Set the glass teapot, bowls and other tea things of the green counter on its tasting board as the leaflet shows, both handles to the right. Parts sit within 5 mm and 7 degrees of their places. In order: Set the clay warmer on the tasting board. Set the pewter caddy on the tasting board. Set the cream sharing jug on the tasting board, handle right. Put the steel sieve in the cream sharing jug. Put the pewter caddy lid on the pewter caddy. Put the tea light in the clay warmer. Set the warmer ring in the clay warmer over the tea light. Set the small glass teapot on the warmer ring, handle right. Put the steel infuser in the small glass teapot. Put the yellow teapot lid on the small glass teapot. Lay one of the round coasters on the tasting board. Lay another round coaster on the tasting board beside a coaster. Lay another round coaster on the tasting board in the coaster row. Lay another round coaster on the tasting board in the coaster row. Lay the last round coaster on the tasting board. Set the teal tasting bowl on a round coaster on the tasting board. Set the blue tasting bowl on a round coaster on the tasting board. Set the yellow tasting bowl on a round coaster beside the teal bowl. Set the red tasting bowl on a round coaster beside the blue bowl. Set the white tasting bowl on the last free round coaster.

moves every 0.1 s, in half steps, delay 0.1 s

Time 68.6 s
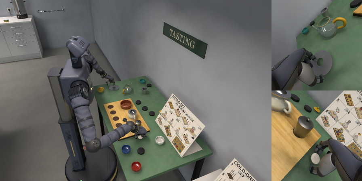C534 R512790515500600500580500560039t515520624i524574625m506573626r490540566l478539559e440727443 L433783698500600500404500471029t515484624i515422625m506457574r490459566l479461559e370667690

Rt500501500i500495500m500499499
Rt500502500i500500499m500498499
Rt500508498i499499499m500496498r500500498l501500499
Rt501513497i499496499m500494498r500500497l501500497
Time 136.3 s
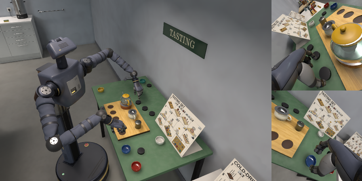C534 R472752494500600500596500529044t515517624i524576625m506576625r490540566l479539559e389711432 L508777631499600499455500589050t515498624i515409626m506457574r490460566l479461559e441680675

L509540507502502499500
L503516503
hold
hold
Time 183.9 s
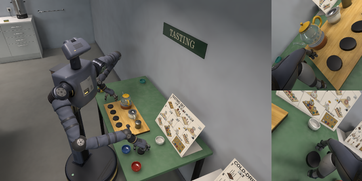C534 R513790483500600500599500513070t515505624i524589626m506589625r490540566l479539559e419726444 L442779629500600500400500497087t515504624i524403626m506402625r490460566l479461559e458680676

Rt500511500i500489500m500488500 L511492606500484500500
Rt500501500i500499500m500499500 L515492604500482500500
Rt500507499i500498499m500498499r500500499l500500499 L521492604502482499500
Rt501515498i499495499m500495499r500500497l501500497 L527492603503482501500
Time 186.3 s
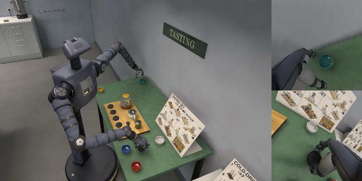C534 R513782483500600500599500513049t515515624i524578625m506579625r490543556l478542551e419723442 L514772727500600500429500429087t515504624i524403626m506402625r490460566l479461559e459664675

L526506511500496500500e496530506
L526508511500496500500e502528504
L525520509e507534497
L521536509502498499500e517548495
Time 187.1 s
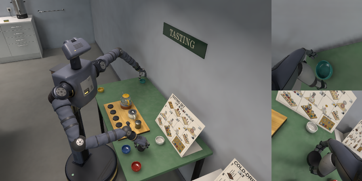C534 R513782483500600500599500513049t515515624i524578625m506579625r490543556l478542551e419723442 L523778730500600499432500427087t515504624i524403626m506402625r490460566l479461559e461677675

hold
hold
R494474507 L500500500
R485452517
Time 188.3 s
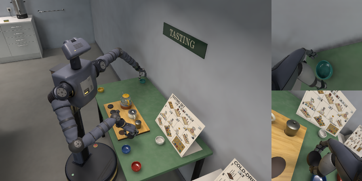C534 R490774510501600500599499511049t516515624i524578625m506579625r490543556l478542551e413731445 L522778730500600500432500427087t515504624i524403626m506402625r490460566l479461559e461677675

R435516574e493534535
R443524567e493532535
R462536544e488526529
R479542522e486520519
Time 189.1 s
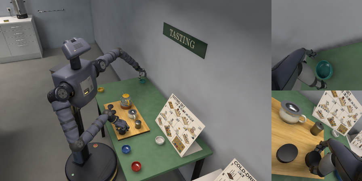C534 R475783527500600500599500511049t516515624i524578625m506579625r490543556l478542551e410739454 L523778730500600500432500427087t515504624i524403626m506402625r490460566l479461559e461677675

hold
R500500500
hold
R500504500
R500510500
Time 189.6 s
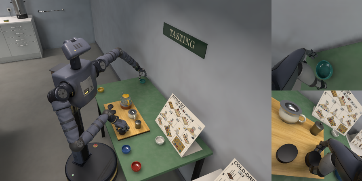C534 R475783527500600500599500511049t516515624i524578625m506579625r490543556l478542551e409739454 L523778730500600500432500427087t515504624i524403626m506402625r490460566l479461559e461677675

R500512500
R500510500
R500508500
R500506500
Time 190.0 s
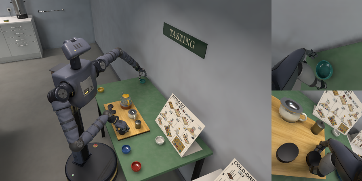C534 R475786527500600500599500511049t516515624i524578625m506579625r490543556l478542551e409740454 L522778730500600500432500427087t515504624i524403626m506402625r490460566l479461559e461677675

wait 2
R500500500
hold
Rt500514498i499493499m500492498
Rt500505500i500498500m500497500
R499496498t500499500i500501500m500501500
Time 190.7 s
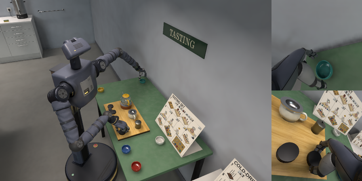C534 R475786527500600500599500511050t515514624i524578625m506579625r490543556l478542551e409740454 L522778730500600500432500427087t515504624i524403626m506402625r490460566l479461559e461677675

Rt500498500i500502500m500502500
R502492499t500497500i500503500m500503500
R500478500t500496500i500504500m500504500
R500462500t500492500i500508500m500507500r500498504l501498503
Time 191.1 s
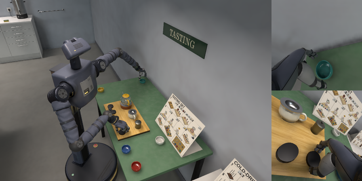C534 R475784527500600500599500511056t515511624i524582625m506582625r490543556l478542551e409739454 L522778730500600500432500427087t515504624i524403626m506402625r490460566l479461559e461677675

R500458500t500494500m500506500r500499504l500499503
R500462500r500498507l500499504
R500478500l500499502
R500492500r500500504l500500502
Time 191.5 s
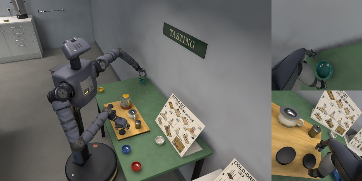C534 R475776527500600500599500510068t515505624i524588625m506588625r490540563l478540555e411738454 L522778730500600500432500427087t515504624i524403626m506402625r490460566l479461559e461677675

Rr500500502l501498503
Rr500500502
R499496498t500496500i500504500m500505500l501499503 L500502500
R496476491t500491500i500510500m500510500r500500501e507488486 L500514500
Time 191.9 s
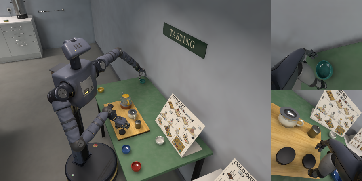C534 R475775527500600500599500511073t515503625i524591625m506591625r490540565l479539559e411738454 L523779730500600500432500427087t515504624i524403626m506402625r490460566l479461559e461677675

R491454478500502500500 L502528499
R482454451500506500500 L502534499
R476464426500508500500 L501534502
R468482407500508500500 L500530500
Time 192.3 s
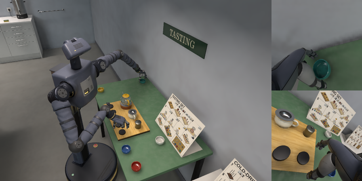C534 R471766515500600500600500506087t515496624i524598625m506598625r490540566l479539559e408733445 L523786730500600499432499427087t515504624i524403626m506402625r490460566l479461559e463683673

R463496399500510500500e425456427 L497524499t500496500i500503500m500504500
R462502397500512500500 L498514501t500488500i500511500m500512500
R464502396500512500500 Li500511500
R465502398501510502500 Lt500489500i500510500m500512500
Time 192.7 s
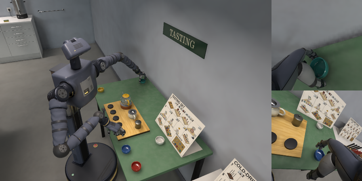C534 R464766495501600501600499499087t515496624i524598625m506598625r490540566l479539559e390723430 L523789730500600500432500427068t515494625i524412626m506412625r490460566l479461559e463687673

R465502398501510502500 Lt500499500i500499500m500501500
R465502398500510500500 Lt500495500i499501500m500502500r500500499l500500499
R464502402500510500500 Lt500489500i499504500m500504499r500500497l500500498
R472512425498508501500 Lt501486499i499507500m500507499l501500497
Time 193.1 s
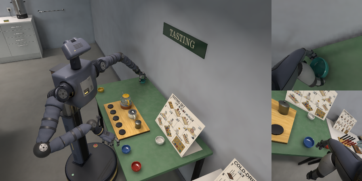C534 R456767473500600501600500492087t515496624i524598625m506598625r490540566l479539559e371708422 L523789730500600500432500427062t515491625i524414626m506414626r490460565l479461558e463687673

R482520451498506501500 L500498500r500500497
R493514477 L503484501t501486499i500508500m500509499r500500497l501499497
R499504492 L503468501r500500497
L500458500r500500497l500500498
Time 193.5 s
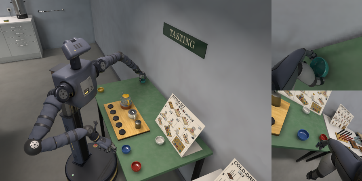C534 R454769467500600500599500489087t515496624i524598625m506598625r490540566l479539559e366704421 L523786731500600500432500427061t515490625i524414626m506415625r490460561l479460555e463684673

L497460499r500500497l500500498
L497472499
R500500500
Lr500499498l500499499
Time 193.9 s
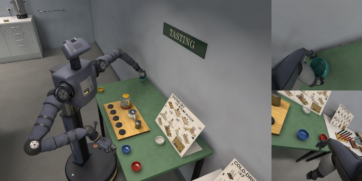C534 R454769467500600500599500489087t515496624i524598625m506598625r490540566l479539559e366704421 L523780730500600500432500427061t515490625i524415626m506415625r490460559l479460553e461678675

hold
hold
Lr499499499l500499499
hold
L501498497
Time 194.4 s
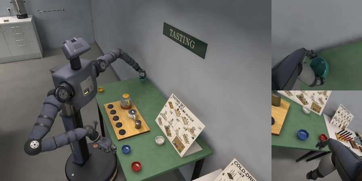C534 R454769467500600500599500489087t515496624i524598625m506598625r490540566l479539559e366704421 L523780730500600500432500427061t515490625i524415626m506415625r490459557l478459552e461678674

Lr500498499l500499499
hold
hold
L503472490500502500500
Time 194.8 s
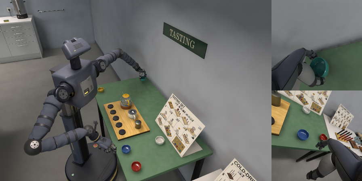C534 R454769467500600500599500489087t515496624i524598625m506598625r490540566l479539559e366704421 L523780730500600500432500427061t515490625i524415626m506415625r490457556l478458551e461678675

L506450478500506500500
L510450455502510499500
L515466431500514500500
L520478416500518500500
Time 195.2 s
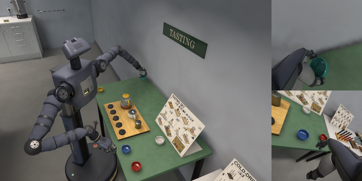C534 R454769467500600500599500489087t515496624i524598625m506598625r490540566l479539559e366704421 L525771721500600500427500432061t515490625i524415626m506415625r490457556l478458551e459667675

L520488407500520500500
L518494402498522501500
L516494396498524501500
L515494390500526500500
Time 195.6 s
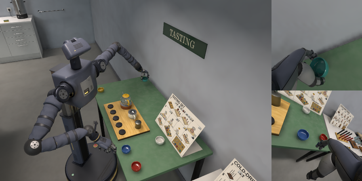C534 R454769467500600500599500489087t515496624i524598625m506598625r490540566l479539559e366704421 L529769703500600500418500442061t515490625i524415626m506415625r490457556l478458551e456662676

L512496387500526500500
L510496388500526500500
L508494389498526501500
L504494388498526501500
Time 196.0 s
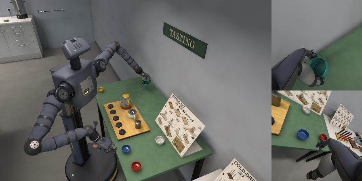C534 R454770467500600500599500489087t515496624i524598625m506598625r490540566l479539559e366704421 L531768679500600501409500459061t515490625i524415626m506415625r490457556l478458551e454662676

L499496388498528501500
L497496387499528498500
L495496388500526500500
L493494388498526501500
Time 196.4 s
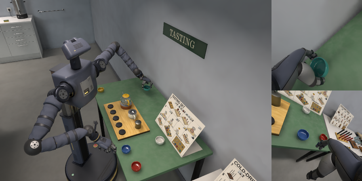C534 R454769467500600500599500489087t515496624i524598625m506598625r490540566l479539559e366704421 L531767655500600501402500478061t515490625i524415626m506415625r490457556l478458551e455664676

L487494389498528501500
L484494388500528500500
L481496389500528500500
L479496390498528501500
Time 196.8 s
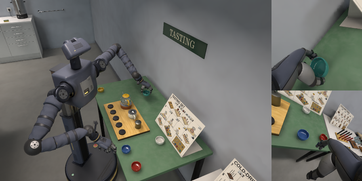C534 R454769467500600500599500489087t515496624i524598625m506598625r490540566l479539559e366704421 L528766630500600501400500499061t515490625i524415626m506415625r490457556l478458551e459669675

L473496392498526501500
L471494391500526500500
L467494393500528500500
L463494394500528500500
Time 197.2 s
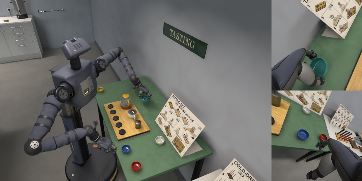C534 R454769467500600500599500489087t515496624i524598625m506598625r490540566l479539559e366704421 L522765607500600500402500519061t515490625i524415626m506415625r490457556l478458551e464679673

L461494395498528501500
L459494394498528501500
L454496398500526500500
L450496399500526500500
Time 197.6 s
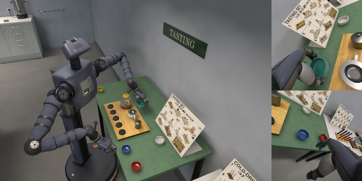C534 R454769467500600500599500489087t515496624i524598625m506598625r490540566l479539559e366704421 L513764584500600500408500539061t515490625i524415626m506415625r490457556l478458551e471692667

L448496400498526501500
L445498402500526500500
L443502402500526500500e537566437
L441506403500526500500e536564429
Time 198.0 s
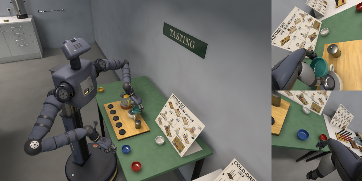C534 R454769467500600500599500489087t515496624i524598625m506598625r490540566l479539559e366704421 L501763563500600500417500556061t515490625i524415626m506415625r490457556l478458551e479707655

L438508407500526500500e530564425
L435512410498526501500e519564421
L433514411498526501500e516560418
L433518415500524500500e513556415
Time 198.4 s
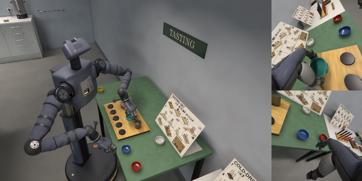C534 R454770467500600500599500489087t515496624i524598625m506598625r490540566l479539559e366704421 L488765543500600500430500571061t515490625i524415626m506415625r490457556l478458551e484720638

L438528424499520498500e505550422
L450540441500516500500e493542440
L469554467498510501500e484530472
L488558487498504501500
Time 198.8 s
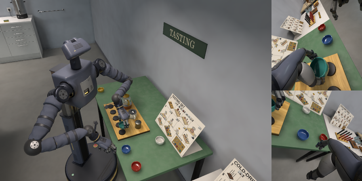C534 R454769466500600500599500489087t515496624i524598625m506598625r490540566l479539559e366704421 L476772528500600500440500580061t515490625i524415626m506415625r490457556l478458551e483730626

L497544499
L500524500
hold
hold
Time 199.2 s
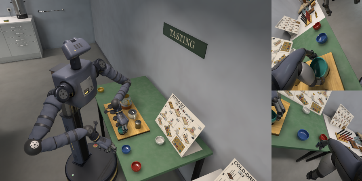C534 R454770467500600500599500489087t515496624i524598625m506598625r490540566l479539559e366704421 L475781527500600500441500581061t515490625i524415626m506415625r490457556l478458551e481732626

hold
L501500502
hold
hold
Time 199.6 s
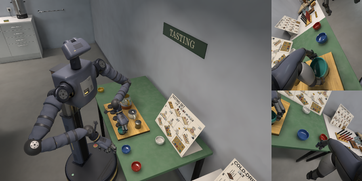C534 R454770467500600500599500489087t515496624i524598625m506598625r490540566l479539559e366704421 L475781527500600500441500581061t515490625i524415626m506415625r490457556l478458551e481731626

L499500503
hold
Li498508499m501508499
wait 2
L503500501
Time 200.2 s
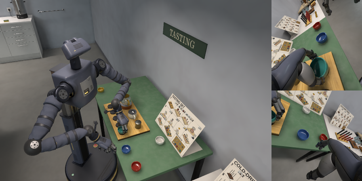C534 R454770467500600500599500489087t515496624i524598625m506598625r490540566l479539559e366704421 L475781527500600500441500581061t515491625i524415625m506415625r490457556l478458551e481731626

Lt500489499i499505500m500506499
Lt500496500i500502500m500502500
L502498499t500501500i500499500m500499500
L502496499t500502500i500498500m500498500
L500492500t500503500i500497500m500496500
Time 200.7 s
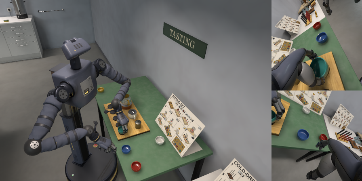C534 R454770467500600500599500489087t515496624i524598625m506598625r490540566l479539559e366704421 L476781527500600500441500581064t515492625i524414625m506414625r490457556l478458551e481731626

L498474501t500504500i500496500m500496500
L501454502t500508500i500493500m500492500r500502504l500502503
L514436507i500494500r500501503l500501503
L529424514t500503500i500497500m500497500r500502507l501502506
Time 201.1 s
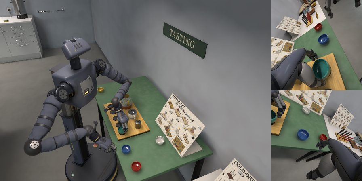C534 R454770467500600500599500489087t515496624i524598625m506598625r490540566l479539559e366704421 L476774528500600500441500581076t515499625i524408625m506408626r490458558l478459552e483729627

L542420519t500504500i500496500m500496500r500501504l501501503e535448518
L548420523t500504500r500500504l501502503
L548426523r500500502l501501503
L545440520r500500502
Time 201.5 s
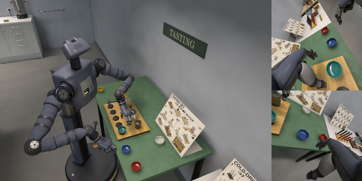C534 R454770467500600500599500489087t515496624i524598625m506598625r490540566l479539559e366704421 L485756532500600499441500581086t515504625i524403625m506403626r490459563l479461557e490717631

L537472517r500500502l500500502
L529502514r500500502
L516512508r500501501
hold
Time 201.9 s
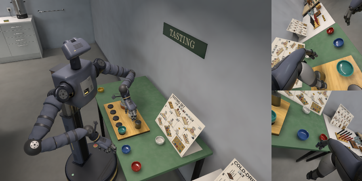C534 R454770467500600500599500489087t515496624i524598625m506598625r490540566l479539559e366704421 L493752535500600500441500581087t515505625i524402625m506403626r490459566l479461559e490713635

hold
hold
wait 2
L499500498
hold
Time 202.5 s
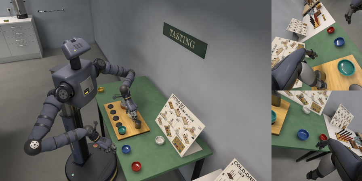C534 R454770467500600500599500489087t515496624i524598625m506598625r490540566l479539559e366704421 L493752535500600500441500581087t515505625i524402625m506403626r490460566l479461559e490714635

hold
hold
B499500502
B496500510
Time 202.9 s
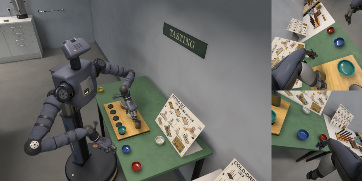C534 R454770467500600500599500489087t515496624i524598625m506598625r490540566l479539559e366704421 L493752535500600500441500580087t515505625i524402625m506403626r490460566l479461559e490714635

L498498501 B492500521
L497498503 B488500533
R499498503 B484499544
B480499554
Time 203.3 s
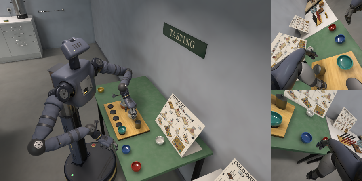C534 R457770475500600500600500498087t515496624i524598625m506598625r490540566l479539559e374704421 L489752547500600500434500575087t515505625i524402625m506403626r490460566l479461559e478714646

R502498504 L499500503 B477499561
B475498567
B473498574
B471498576
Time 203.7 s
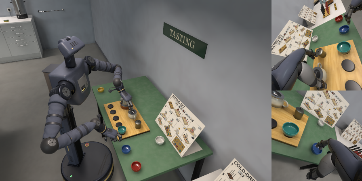C534 R462769494500600500598500518087t515496624i524598625m506598625r490540566l479539559e392704425 L479752571500600500420500560087t515505625i524402625m506403626r490460566l479461559e448714666

R498500501 L498498501 B470498577
L498498501 B471498578
B471498577
B472498574
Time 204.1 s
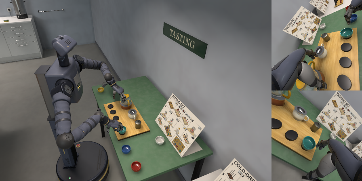C534 R462769517500600500591500541087t515496624i524598625m506598625r490540566l479539559e410704433 L461752596500600500408500540087t515505625i524402625m506403626r490460566l479461559e408713681

B474498569
B477498563
B479499554
B483499545
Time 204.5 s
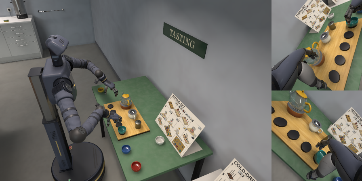C534 R458769536500600500582500558087t515496624i524598625m506598625r490540566l479539559e423704443 L441752613500600499402500521087t515505625i524402625m506403626r490460566l479461559e374713686

R501500497 L503500497 B486499536
B490499526
B495499514
R501502497
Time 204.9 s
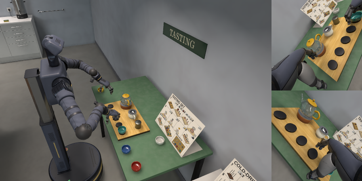C534 R455769543500600500577500564087t515496624i524598625m506598625r490540566l479539559e428704448 L432752618500600500401500513087t515505625i524402625m506403626r490460566l479461559e359714686

L504502498
hold
hold
hold
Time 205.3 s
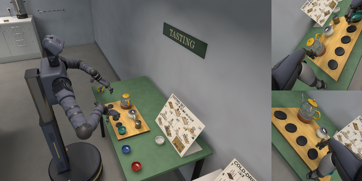C534 R455770543500600500577500564087t515496624i524598625m506598625r490540566l479539559e428704448 L433752618500600500401500513087t515505625i524402625m506403626r490460566l479461559e360714686

R501478493 L489504522500498500500 B500500500
R510460481500502500500 L480510547500494500500
R522460459500506500500 L470518570500492500500
R530474440500508500500 L463524584500490500500
